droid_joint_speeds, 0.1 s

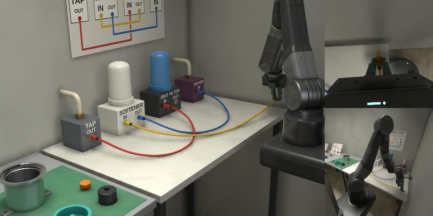R joints 36 33 119 -47 21 91, 331 -324 71, 3 -34 -94, -100 -10 0, 16. Torso joints 480. Camera -518 1388 640, 65 -70 -31, -74 -67 -3

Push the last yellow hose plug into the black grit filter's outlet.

[-0.37, -0.10, -0.01, 0.24, -0.03, -0.56, 1.00, 0.000]
